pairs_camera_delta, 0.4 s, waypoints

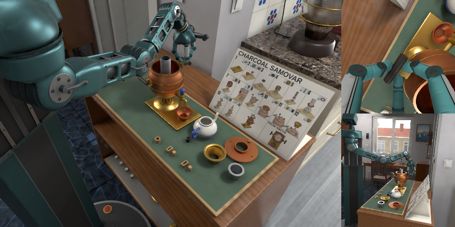R 62 -236 1102, 5 75 66, -77 45 -46, 16, tips 0 -20 152, 13 8 151, -11 7 151. Base. Camera 778, 0 -74 -67

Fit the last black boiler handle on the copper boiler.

position x=+0 y=+5 z=+6 rotation rx=-0.2 ry=+0.1 rz=-0.2 grip=-15 thumb thumb_x=-1 thumb_y=+14 thumb_z=-7 index index_x=-5 index_y=-11 index_z=-4 middle middle_x=+7 middle_y=-11 middle_z=-5 | base forward=+0 left=+0 turn_left=+0.0
